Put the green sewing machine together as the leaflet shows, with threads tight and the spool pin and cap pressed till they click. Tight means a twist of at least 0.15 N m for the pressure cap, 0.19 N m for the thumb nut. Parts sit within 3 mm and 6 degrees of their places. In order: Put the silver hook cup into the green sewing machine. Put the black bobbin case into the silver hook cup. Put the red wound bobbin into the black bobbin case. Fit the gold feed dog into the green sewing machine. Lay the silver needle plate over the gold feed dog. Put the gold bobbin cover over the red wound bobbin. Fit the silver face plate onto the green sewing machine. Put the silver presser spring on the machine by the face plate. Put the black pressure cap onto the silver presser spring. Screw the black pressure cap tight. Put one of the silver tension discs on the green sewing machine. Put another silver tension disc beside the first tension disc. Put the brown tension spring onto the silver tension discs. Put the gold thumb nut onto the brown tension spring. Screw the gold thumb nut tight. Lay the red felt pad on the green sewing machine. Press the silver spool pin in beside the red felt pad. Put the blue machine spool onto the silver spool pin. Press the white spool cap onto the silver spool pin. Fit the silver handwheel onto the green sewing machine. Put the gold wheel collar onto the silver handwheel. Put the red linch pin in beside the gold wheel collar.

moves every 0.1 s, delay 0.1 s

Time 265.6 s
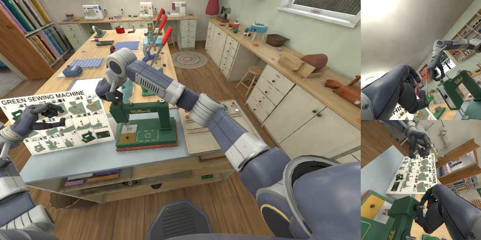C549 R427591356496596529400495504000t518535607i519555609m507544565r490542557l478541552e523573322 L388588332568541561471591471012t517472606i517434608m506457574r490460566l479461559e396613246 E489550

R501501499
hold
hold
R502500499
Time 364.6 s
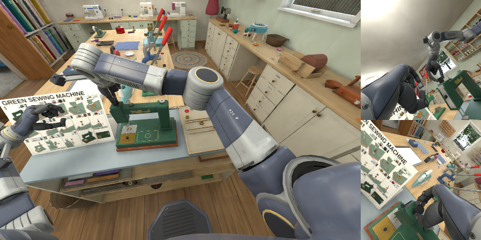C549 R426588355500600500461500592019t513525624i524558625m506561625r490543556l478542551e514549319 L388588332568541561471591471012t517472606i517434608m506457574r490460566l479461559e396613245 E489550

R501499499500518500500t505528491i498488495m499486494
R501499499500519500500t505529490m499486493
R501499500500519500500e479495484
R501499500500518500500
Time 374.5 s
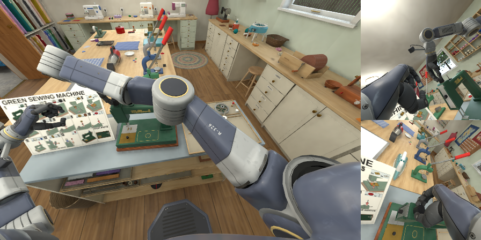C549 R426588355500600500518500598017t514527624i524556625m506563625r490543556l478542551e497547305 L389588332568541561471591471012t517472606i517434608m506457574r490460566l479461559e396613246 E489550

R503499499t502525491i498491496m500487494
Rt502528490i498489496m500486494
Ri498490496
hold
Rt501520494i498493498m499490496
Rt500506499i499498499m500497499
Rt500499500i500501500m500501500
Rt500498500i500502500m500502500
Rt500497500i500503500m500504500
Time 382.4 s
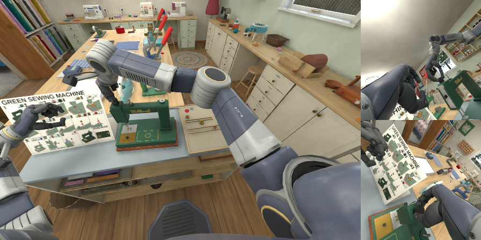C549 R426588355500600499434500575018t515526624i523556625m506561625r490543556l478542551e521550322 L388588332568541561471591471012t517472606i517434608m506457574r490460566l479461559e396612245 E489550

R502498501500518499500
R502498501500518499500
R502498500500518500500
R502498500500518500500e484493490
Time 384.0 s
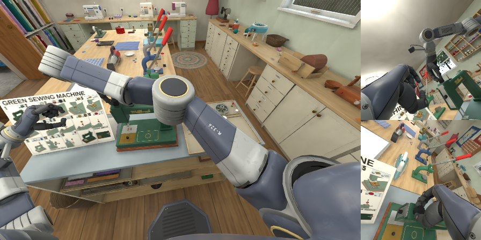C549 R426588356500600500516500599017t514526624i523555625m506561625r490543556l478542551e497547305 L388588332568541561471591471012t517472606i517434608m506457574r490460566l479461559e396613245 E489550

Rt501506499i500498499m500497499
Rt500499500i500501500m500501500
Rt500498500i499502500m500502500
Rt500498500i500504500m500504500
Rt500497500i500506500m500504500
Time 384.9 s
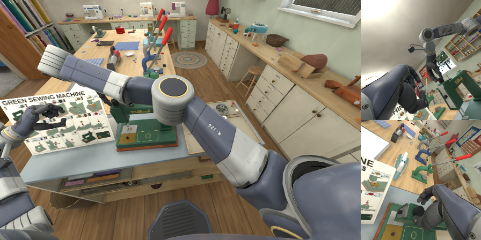C549 R426588356500600500515500599037t514518625i523570625m506571625r490541560l478540554e497547305 L388588332568541561471591471012t517472606i517434608m506457574r490460566l479461559e396613245 E489550

R502500498500499500500t501503500
R503500497500496501500r500499504l501500504
R503499497500492501500
R503498498500487500500r500500501
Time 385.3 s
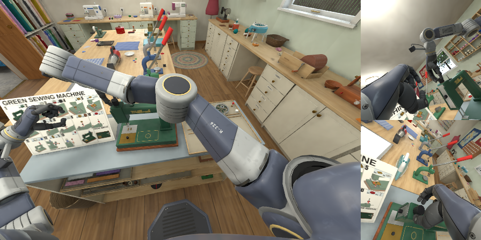C549 R426588355500600500509500600035t515521625i523571625m506572625r490540565l479539559e500547308 L388588332568541561471591471012t517472606i517434608m506457574r490460566l479461559e396613245 E489550

R502498497500483500500r500500501e518498515
R502499497500482500500e519498515
R502499498500482500500e517500513
R501499498500482501500e516502511
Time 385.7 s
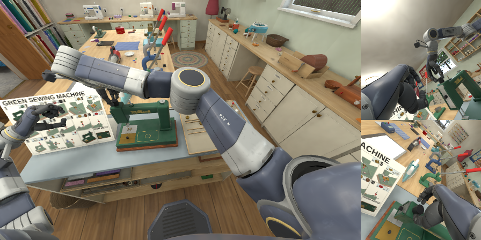C549 R426588355501600500486500599035t515521625i523571625m506572625r490540566l479539559e507547313 L388589332568541561471591471012t517472606i517434608m506457574r490460566l479461559e396613245 E489550

R501500498500482501500e515503510
R501500499500482500500
R502499499500483500500
R502499498500483500500
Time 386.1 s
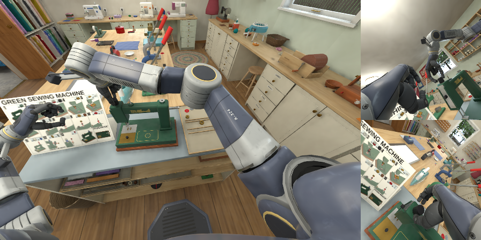C549 R426587355500600500460500591035t515521625i523571625m506572625r490540566l479539559e514546318 L388587332568541561471591471012t517472606i517434608m506457574r490460566l479461559e395612245 E489550

R502499498500482500500
R502500498500482501500
R502500498500482501500
R501499499500482500500
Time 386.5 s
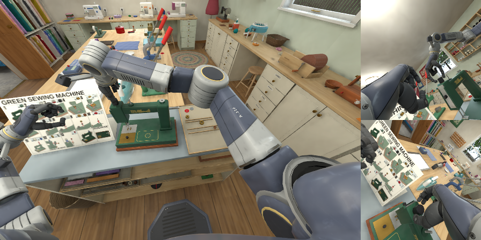C549 R426587354500600501434500575035t515521625i523571625m506572625r490540566l479539559e521550322 L388588332568541561471591471012t517472606i517434608m506457574r490460566l479461559e395612245 E489550

R501499498499482500500e505504503
R502500498499483500500
R502499498500483501500
R501500498500482501500
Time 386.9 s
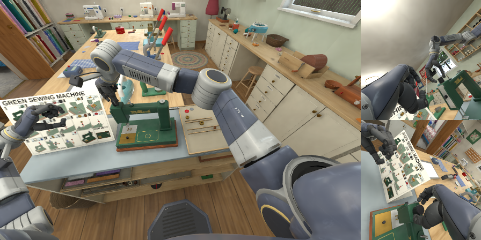C549 R426588354500600500416500555035t515521625i523571625m506572625r490540566l479539559e524553324 L388589332568541561471591471012t517472606i517434608m506457574r490460566l479461559e396613245 E489550

R501499499500482500500
R502500498500482500500
R502500498500482500500
R503499499500482500500
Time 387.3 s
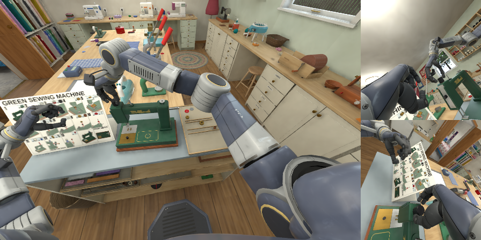C549 R426588354500600500406500533035t515521625i523571625m506572625r490540566l479539559e523555324 L388588332568541561471591471012t517472606i517434608m506457574r490460566l479461559e396613245 E489550

R502499498500482500500
R502499498500482500500
R502499498500483500500
R502499499500487500500
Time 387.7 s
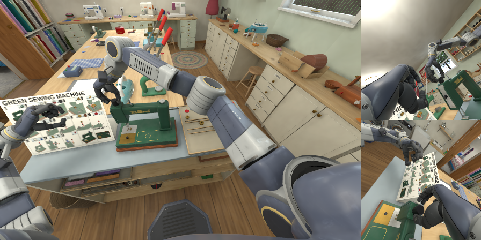C549 R426588354500600500400500503035t515521625i523571625m506572625r490540566l479539559e519557322 L388588332568541561471591471012t517472606i517434608m506457574r490460566l479461559e396613245 E489550

R502500499500491500500
R502500498500495500500
hold
hold
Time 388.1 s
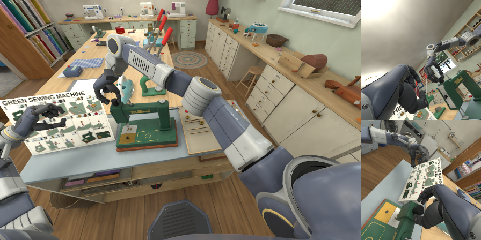C549 R426588354501600500400500494035t515521625i523571625m506572625r490540566l479539559e517557321 L388588332568541561471591471012t517472606i517434608m506457574r490460566l479461559e396613245 E489550

Rt500502500i500501501m500499500
R502499499t500506500i500497501m500495500
hold
Rt500501500i500494500m500495500
Ri500493500m500495500
Ri500493500m500495500
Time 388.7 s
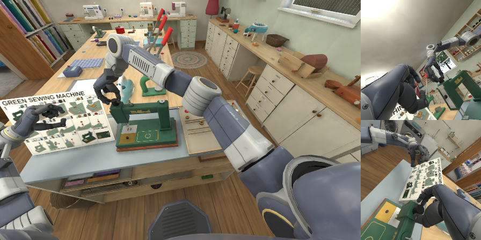C549 R426588354501600500400501494028t515524625i523567626m506566625r490540566l479539559e516557321 L388588332568541561471591471012t517472606i517434608m506457574r490460566l479461559e396613245 E489550

Ri500493500m500495500
Ri500493500m500495500
Ri500493500m500500499
Ri500493499
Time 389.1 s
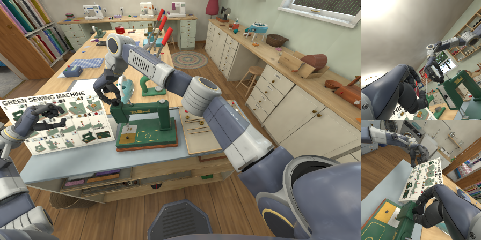C549 R426588354501600500400500494023t515522625i523559626m506562626r490540566l479539559e516557321 L388588332568541561471591471012t517472606i517434608m506457574r490460566l479461559e396613245 E489550

Rt500509498i500496498m500495498
Rt501520495i498492496m500490497r500500497l500500498
hold
Rt502521494i498490496m500490496r500500497l501500497
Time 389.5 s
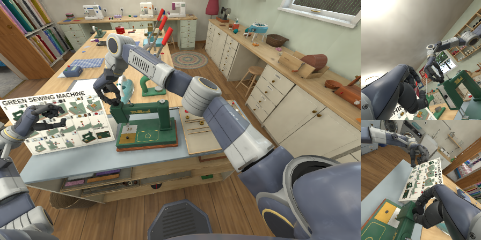C549 R426588354501600500400501494020t515524624i524557625m506561625r490540564l479539558e517557321 L388588332568541561471591471012t517472606i517434608m506457574r490460566l479461559e396613245 E489550

Rt502522494m499489496r500500497
Rl501501498
R502499499501502501500m499489495r500500497l500500498
R502499499501506500500l500500498
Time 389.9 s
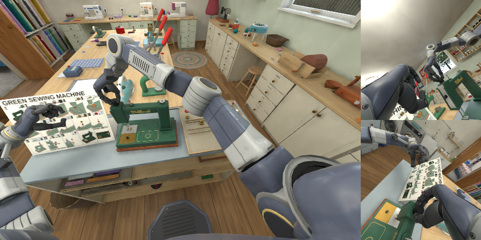C549 R426588354500600500400500496019t515525624i524556625m506561626r490540561l479540555e517557321 L388588332568541561471591471012t517472606i517434608m506457574r490460566l479461559e396613245 E489550

R502499499500511500500r500501497l500500498e507497504
R502499499500515500500
R502499500500517501500r500501497l500501498
R502499500500518501500
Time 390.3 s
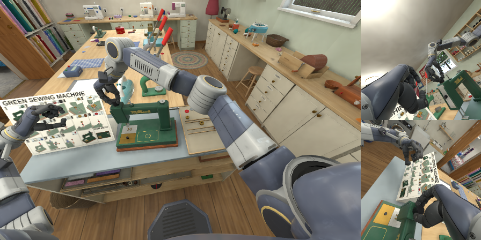C549 R426589354500600500401500513019t515525624i524556625m506562625r490541558l479540553e521557323 L388589332568541561471591471012t517472606i517434608m506457574r490460566l479461559e396613245 E489550

R502499500500518500500
R502498500500518500500t502522493i497490496m499487494r500501499l500501499
R502498500500518500500
R502499501500518500500t502520494e499491499
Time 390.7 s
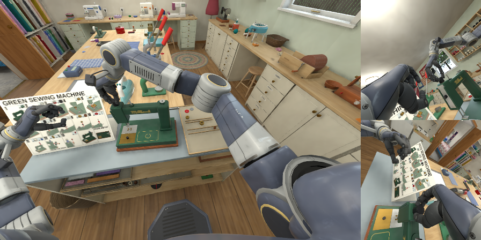C549 R426588354500600500408500539018t515526624i524556625m506562625r490542557l478541551e524556324 L388589332568541561471591471012t517472606i517434608m506457574r490460566l479461559e396613245 E489550

R502499501500518500500t502523493i498489496m500486494r500501499
R503499501500518500500t503526492i498487495m500485493
R503499501500518500500t503529490i497486494m500484492
R503499501500518500500
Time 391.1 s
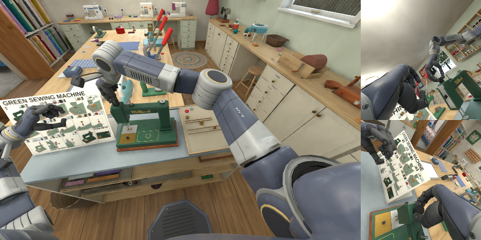C549 R426589354499600500424500565018t516526624i524556625m506561625r490543556l478542551e523552323 L388589332568541561471591471012t517472606i517434608m506457574r490460566l479461559e396613245 E489550

R503498501500518499500
R502499501500518499500
R503499501500518500500e487492493
R503498500501518500500
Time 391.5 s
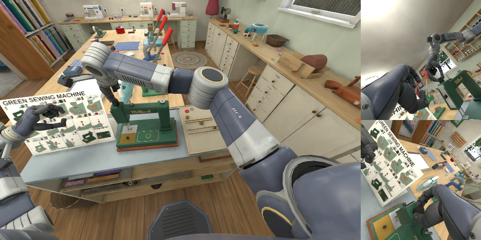C549 R426589355500600500442500581018t516525624i523556625m507561625r490543556l478542551e520550322 L388589332568541561471591471012t517472606i517434608m506457574r490460566l479461559e396613245 E489550

R503498500500518499500
R503498500500518500500
R504498500500518500500i498488495
R504498500500518500500
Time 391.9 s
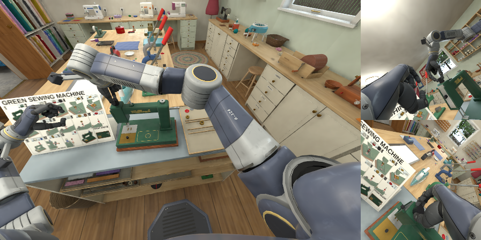C549 R426588355499600500466500594018t516525624i523556625m507561625r490543556l478542551e515547319 L389588332568541561471591471012t517472606i517434608m506457574r490460566l479461559e396612245 E489550

R504499499500518499500
R504499499500518499500
R504499499500518500500
R504499499500518500500
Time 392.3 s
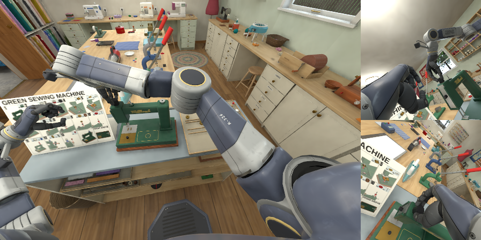C549 R427588355500600500493500600018t516526624i524556625m507561625r490543556l478542551e508547314 L389588332568541561471591471012t517472606i517434608m506457574r490460566l479461559e396613245 E489550

R503499499500516500500
R503499499500512499500
R503499499500507499500
Rt501520494i498492497m498487494
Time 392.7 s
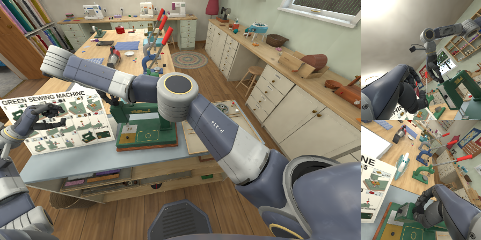C549 R427588356500600500515500599018t516526624i524555625m507561625r490543556l478542551e499547306 L389588332568541561471591471012t517472606i517434608m506457574r490460566l479461559e396613245 E489550

Rt502523493i497491497m498486494
Rt502526491i497490496m498485493
Rt502529490i497488495m499484492
hold
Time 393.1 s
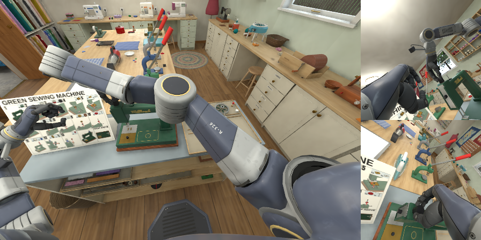C549 R427588356500600500515500599017t516526624i524556625m505560625r490543556l478542551e498547306 L389588332568541561471591471012t517472606i517434608m506457574r490460566l479461559e396613245 E489550

Rt501527491m500485493
Rt500513497i498495498m501493497
Rt500499500i500501500m501500500
Rt500498500i500502500m500502500
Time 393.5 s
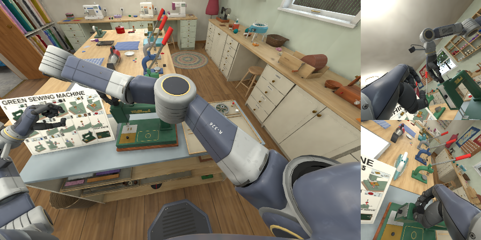C549 R427588356500600500515500599018t516525624i524556625m505561625r490543556l478542551e498547306 L389588332568541561471591471012t517472606i517434608m506457574r490460566l479461559e396613245 E489550

R503499498t500498500i500503500m499503500
Rt499497500i500504500m499504500
Rt499494499i501514500m500509500r500499502l500499502
Rt498494499i500513500m501508500r500499504l501497503
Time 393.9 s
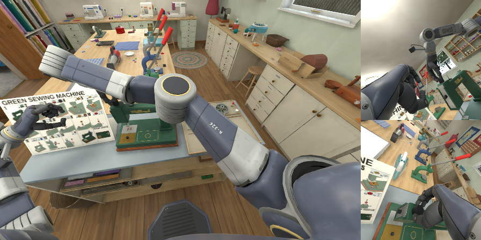C549 R427588356501600500515500599029t517520624i524562625m504566625r490542556l478541551e498547306 L388588332568541561471591471012t517472606i517434608m506457574r490460566l479461559e396613245 E489550

Rt498499500r500497505l501498505
Rt499503500i499503500m501502500r500499506
Rt499505500m501501500l500500502
R502499498500498501500t500503500r500500504l500500502
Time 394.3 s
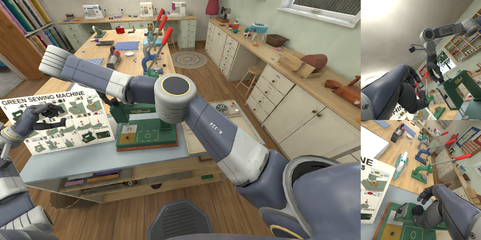C549 R427588356501600500515500599036t515520624i524572625m506572625r490540563l479539556e498547306 L388588332568541561471591471012t517472606i517434608m506457574r490460566l479461559e396613245 E489550

R502499497500494501500e508497507
R502499497500489500500r500500502l500500502e512496511
R502499498500485500500l500500502
R502499498500483500500
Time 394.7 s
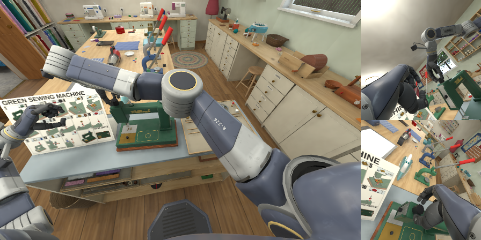C549 R427588355500600500500500600035t515521624i524572625m506572625r490540565l478539558e504546311 L388589332568541561471591471012t517472606i517434608m506457574r490460566l479461559e396613245 E489550

R502500498500482500500
R501499498500482501500
R501499498500482501500
R501499498500482500500
